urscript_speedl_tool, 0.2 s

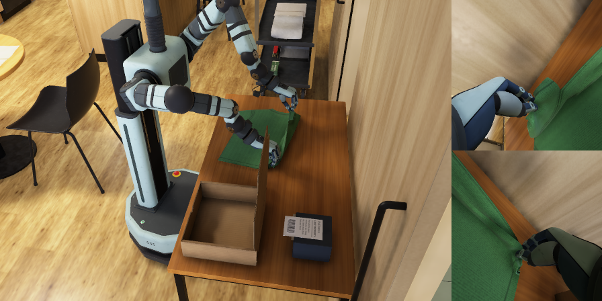R 136 1033 1147, 27 96 -12, 88 -29 -37, 0, tips 18 38 104, 18 51 105, 6 43 105, -11 42 102. L 228 971 1384, 28 95 -11, -88 30 36, 0, tips 14 -33 105, 18 -44 106, 3 -39 106, -10 -39 102. Base. Camera 1869, -3 65 76, 100 4 0

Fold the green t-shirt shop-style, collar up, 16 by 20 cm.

speedl(in_tool([0.001, -0.009, -0.008, -0.09, -0.01, 0.00]), a=5) # right
rq_move(255) # right
set_thumb([0.000, 0.000, 0.000]) # right
set_index([0.000, 0.000, 0.000]) # right
set_middle([0.000, 0.000, 0.000]) # right
set_ring([0.000, 0.000, 0.000]) # right
speedl(in_tool([0.000, 0.041, -0.010, 0.15, 0.03, -0.01]), a=5) # left
rq_move(255) # left
set_thumb([0.000, 0.000, 0.000]) # left
set_index([0.000, 0.000, 0.000]) # left
set_middle([0.000, 0.000, 0.000]) # left
set_ring([0.000, 0.000, 0.000]) # left
set_base([0.000, 0.000, 0.00])
